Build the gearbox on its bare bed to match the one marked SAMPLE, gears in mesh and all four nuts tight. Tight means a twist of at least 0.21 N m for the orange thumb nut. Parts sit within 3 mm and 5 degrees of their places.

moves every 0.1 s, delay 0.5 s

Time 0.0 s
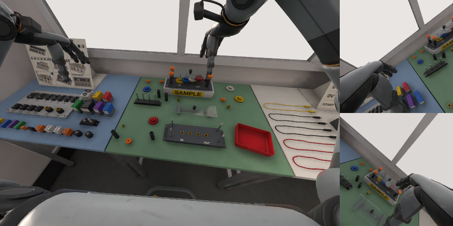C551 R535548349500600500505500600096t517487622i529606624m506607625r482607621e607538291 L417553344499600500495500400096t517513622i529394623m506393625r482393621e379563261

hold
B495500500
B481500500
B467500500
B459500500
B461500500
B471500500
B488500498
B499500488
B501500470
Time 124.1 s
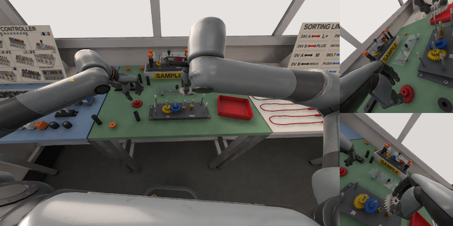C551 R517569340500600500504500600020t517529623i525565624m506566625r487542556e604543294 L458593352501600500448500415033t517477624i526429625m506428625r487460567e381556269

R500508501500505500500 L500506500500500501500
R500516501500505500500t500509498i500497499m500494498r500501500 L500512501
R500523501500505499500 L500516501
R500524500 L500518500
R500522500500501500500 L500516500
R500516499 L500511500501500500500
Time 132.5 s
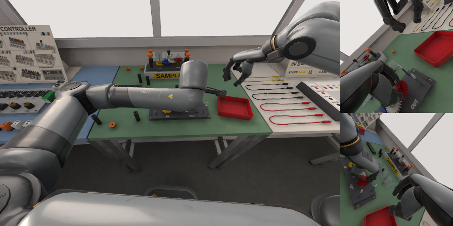C551 R563565346500600501448500585025t517526623i525568624m506568625r487541566e627529252 L528591340500600500473500404020t517472623i525436624m506435625r486457556e432560313

L498495500t500502500i500497500m500498500
R499500500 L495488502500501501500t500499500i500499500m500501500
R494496499 L486478507500504500500t500500499m500501500
R487493497 L475472511500506500500t500499500i500499500m500499500r500501502
R473494495 L463474513500507500500r500502506
R460497493 L456479514500509500500t500500501r500503507e457489484
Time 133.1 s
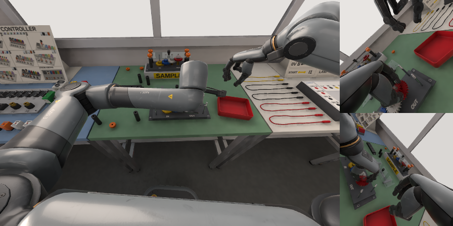C551 R563565346500600501448500585025t517526623i525568624m506568625r487541566e627529252 L528591340500600500473500404023t517474623i525435625m506434625r486457556e432560313

R452501492 L453484513499510500500r500502506
R450504492 L451487510499510500500r500501505
R449506491 L450490507500510500500r500500503
R449507490 L449492504500511500500
R449508490 L449495500499511500500
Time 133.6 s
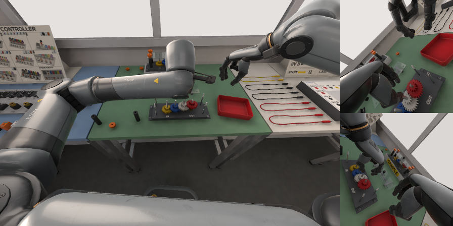C551 R557563345500600501448500585025t517526623i525568624m506568625r487541566e626530255 L518580344499600500466500406024t517473623i525433625m506433625r487458559e421556310

R449509490e474508539 L449496497499510500500
R449509491e471506538 L449497494500510500500
R449510491e466505537 L449499491500510500500
R450511490 L449500487500510500500
R451511490 L451501485499510500500
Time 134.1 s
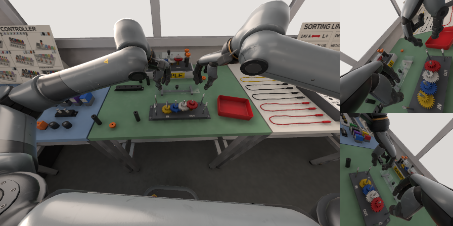C551 R527566339500600500448500585025t517526623i525568624m506568625r487541566e617538278 L488574349500600500446500416025t517474624i525433625m506432625r487460566e393552290

R456510491 L457502484499509500500
R462510493 L464503484500508500500
R464510493 L467503483500508500500e521422454
R460512492 L463504480499508501500e527435460
R456515492 L456504478500507500500e522461463
